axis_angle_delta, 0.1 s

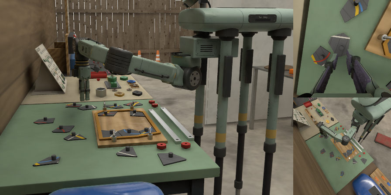R 676 -186 65, 0 0 -100, -34 94 0, 25. Base. Camera 691 1445 428, -19 -96 -22, -98 20 0

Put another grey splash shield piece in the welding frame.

position: -0.9 -0.4 -1.6
base: 0.0 0.0 0.0
